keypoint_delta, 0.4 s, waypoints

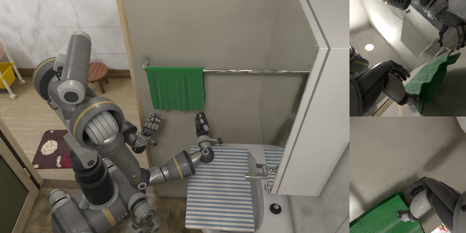R 71 1049 1012, -24 -69 68, 20 65 73, 44, tips 13 12 104, 18 68 105, 3 68 105, -10 68 102, -23 69 92. L -141 1058 1021, 39 -60 70, -30 63 71, 44, tips 13 -11 104, 18 -68 105, 3 -68 105, -10 -68 102, -23 -70 92. Camera 2064, -4 72 69, 100 5 0

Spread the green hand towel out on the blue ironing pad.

R498492517499496496501502503t499499500i500500500m500499500r500501500l500500501 L506484526500495495497501501t500500500i500500500m500499500r500499500l500499500
